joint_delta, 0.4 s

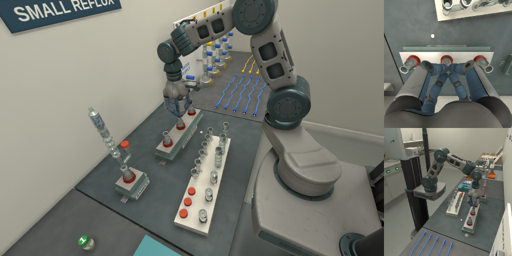R joints 57 -58 23 97 0 60 -44, 549 -128 158, -1 0 -100, 70 71 0, 9, tips 0 -13 157, 14 0 157, 0 15 157, -14 0 157. Torso joints 593. Base. Camera 193 390 604, 38 -65 -66, -89 -45 -7

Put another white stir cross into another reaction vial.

R494512527488505482489491t500504498i494500497m500495498r506500497 B500500500
